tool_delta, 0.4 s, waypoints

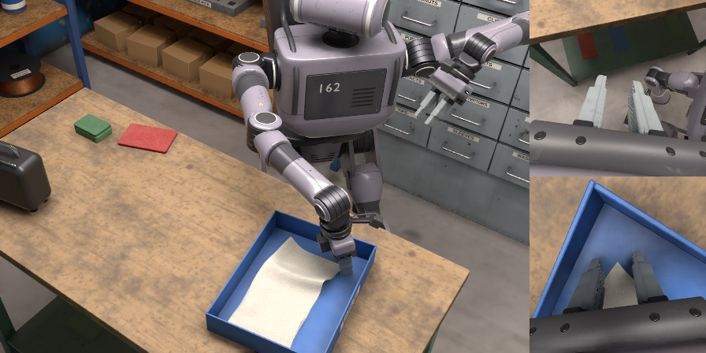R 193 1126 941, 20 98 4, 24 -1 -97, 36. L 415 947 1269, -55 77 -32, -49 1 87, 29. Camera 1146, 1 67 74, 100 -1 0

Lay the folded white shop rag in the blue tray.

R499500504500500500486 L500500500
